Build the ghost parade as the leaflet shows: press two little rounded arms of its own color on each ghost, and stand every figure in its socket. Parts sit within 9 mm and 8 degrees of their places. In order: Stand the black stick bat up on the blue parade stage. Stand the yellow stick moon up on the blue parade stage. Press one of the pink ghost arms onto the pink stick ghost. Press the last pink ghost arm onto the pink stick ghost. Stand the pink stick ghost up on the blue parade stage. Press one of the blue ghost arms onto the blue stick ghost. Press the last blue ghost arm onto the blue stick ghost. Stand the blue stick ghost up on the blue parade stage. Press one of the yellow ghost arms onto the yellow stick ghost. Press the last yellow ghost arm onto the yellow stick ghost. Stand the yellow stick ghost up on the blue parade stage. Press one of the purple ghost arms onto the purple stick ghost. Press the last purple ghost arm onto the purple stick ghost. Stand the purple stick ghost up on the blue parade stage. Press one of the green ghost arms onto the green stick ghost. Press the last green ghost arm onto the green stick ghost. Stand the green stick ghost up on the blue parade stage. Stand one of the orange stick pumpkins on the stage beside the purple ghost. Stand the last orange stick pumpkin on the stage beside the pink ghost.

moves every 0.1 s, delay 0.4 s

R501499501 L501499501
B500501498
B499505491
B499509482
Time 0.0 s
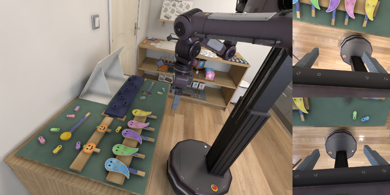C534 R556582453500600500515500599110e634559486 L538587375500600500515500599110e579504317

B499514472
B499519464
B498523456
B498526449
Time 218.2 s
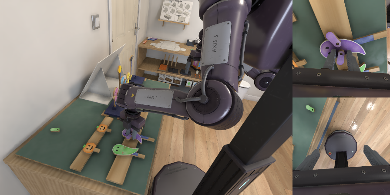C534 R583589457500600500594500533110e650565405 L497639368501600500581499441026e540542310

L501494500500496500500
L500496500499491500500
L499497501498488499500
L499497502498485499500
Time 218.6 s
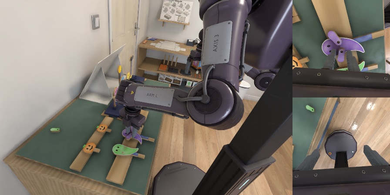C534 R583589457500600500594500533110e650565405 L497636369500600500581500441026e540542310

L498497501498482499500
L498498501498482499500
L498498500498482500500
L499498500498482499500
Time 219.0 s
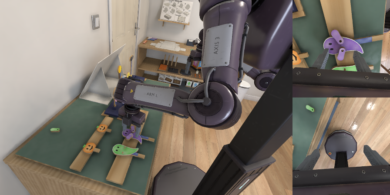C534 R583589457500600500594500533110e650565405 L496634369501600498589498454060e542544312

L499498501498482499500
L498499501497482499500
L499500501498482499500
L499500502498482499500e490502504
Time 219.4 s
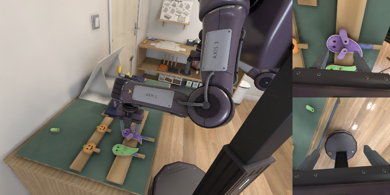C534 R583589457500600500594500533110e650565405 L495634370503600496598496481060e543549317

L499500501497482499500e480497497
L498499501498482499500e479495495
L498499501498482499500e480495495
L499500501498482499500e480494495
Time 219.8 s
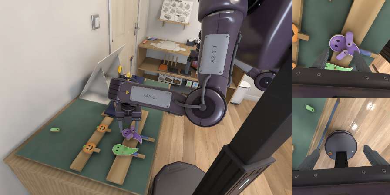C534 R583589457500600500594500533110e650565404 L494633370506600494599494509060e544553323

L499500501498482499500e480493495
L499500501498482499500e480492496
L499500501498482499500e480491496
L499500501498482499500e480491497
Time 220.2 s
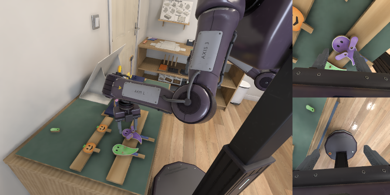C534 R583589457500600500594500533110e650565404 L492634371509599492593494536060e535551322

L499500501498482499500e480491497
L499500502498481500500e481490498
L499500502498481500500e482490498
L499500501498482499500e482490499
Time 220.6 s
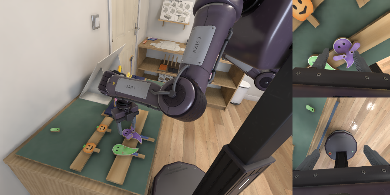C534 R583589457500600500594500533110e650565404 L491634372513599492580495560060e527548320

L499501501498482499500e482490500
L498501501498482499500e483489500
L498502501498483499500e484490501
L499502502498484499500e486492501
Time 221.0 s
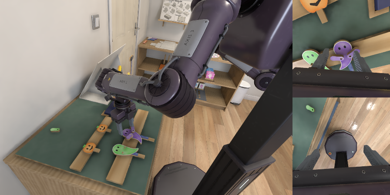C534 R583589457500600500594500533110e650565404 L491635373516598493559497580060e519543319

L500501502499486500500e489493501
L501501501500490500500e493495500
L502501500500494500500e495497501
L501501499e497499501
